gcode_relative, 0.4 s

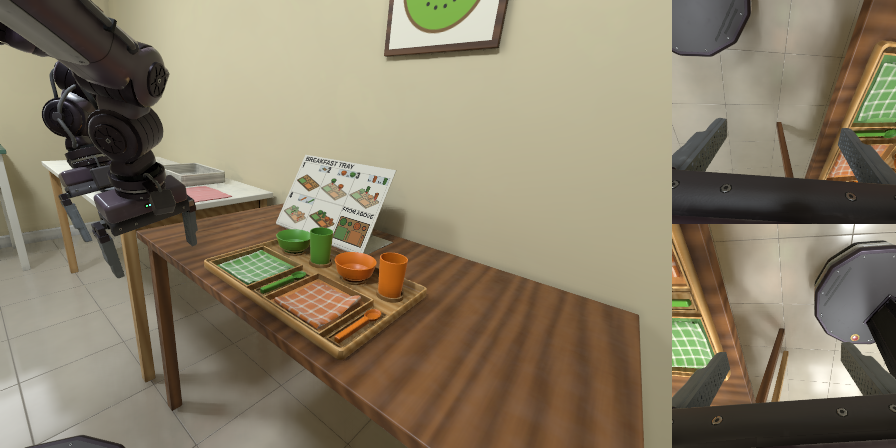R 379 -92 183, 3 29 -96, -85 -49 -18, 110. L 292 69 183, 28 -13 -95, 85 50 18, 110. Base. Camera 477 -655 415, 34 89 -31, 94 -34 7

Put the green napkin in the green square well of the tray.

T1 G91 G1 X1.0 Y0.8 Z-0.3
T2 G91 G1 X1.0 Y0.8 Z-0.3
